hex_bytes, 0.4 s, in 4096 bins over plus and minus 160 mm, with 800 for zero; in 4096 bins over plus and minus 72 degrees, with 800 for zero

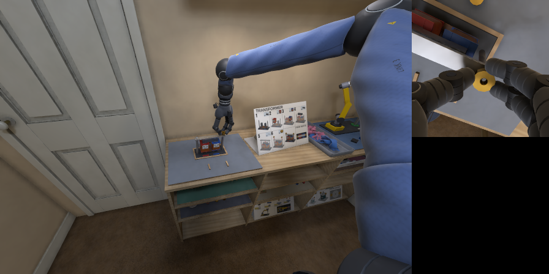R 99 468 695, 0 100 0, 83 0 56, 13, tips 0 -18 176, 15 15 177, -15 22 178. Camera 630, 0 59 81, 100 0 0

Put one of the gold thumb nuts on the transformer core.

8138247FD7FB7FBCC8FFF800800800800800800800800800
